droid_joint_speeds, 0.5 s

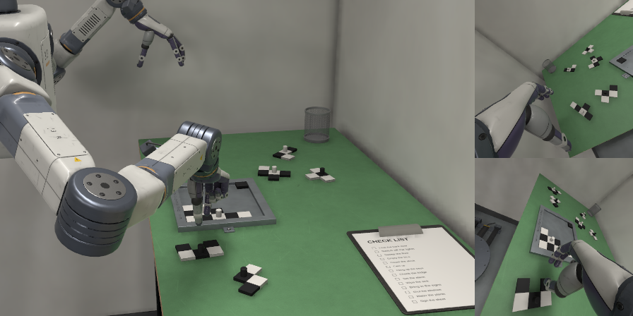R joints 49 57 -65 121 76 -56 -14, 422 -131 869, -2 1 -100, 34 94 0, 30, tips 15 24 124, 24 69 125, 7 69 125, -10 40 66, -22 40 59. L joints -9 63 46 124 73 -98 13, 394 465 1073, 0 0 -100, -100 0 0, 96, tips 15 12 123, 21 -106 124, 4 -106 125, -13 -107 122, -28 -104 102. Torso joints 689. Base. Camera 265 -1307 1432, 18 92 -35, 98 -20 0

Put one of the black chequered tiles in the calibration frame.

[-0.13, 0.19, 0.01, 0.23, -0.57, 0.07, 0.86, 0.69, 0.000, 0.000, 0.000, 0.000, 0.000, 0.000, 0.000, 0.000, 0.000, 0.000, 0.000, 0.000, 0.000, 0.000, 0.000, 0.00, 0.00, 0.00, 0.00, 0.00, 0.00, 0.00, 0.00, 0.000, 0.000, 0.000, 0.000, 0.000, 0.000, 0.000, 0.000, 0.000, 0.000, 0.000, 0.000, 0.000, 0.000, 0.000, 0.000, 0.000, 0.000, 0.000]
